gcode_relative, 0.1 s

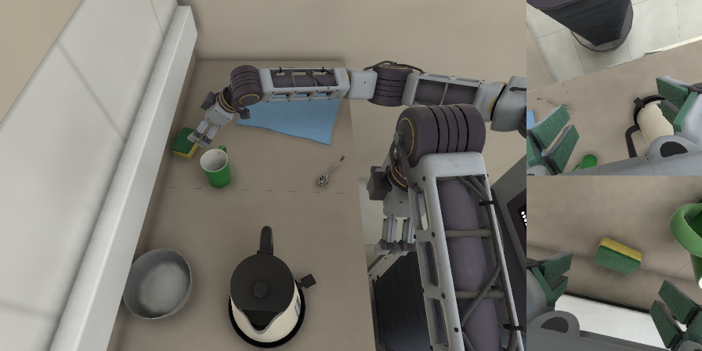R 864 -352 107, 66 -9 -74, 13 99 0, 112. L 430 3 277, 0 0 -100, 0 100 0, 112. Camera 603 253 810, 8 -53 -85, -100 -7 -5

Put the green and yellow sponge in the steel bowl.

T1 G91 G1 X8.6 Y3.1 Z-1.8 A0.4 B-0.9 C-0.2 S111.9
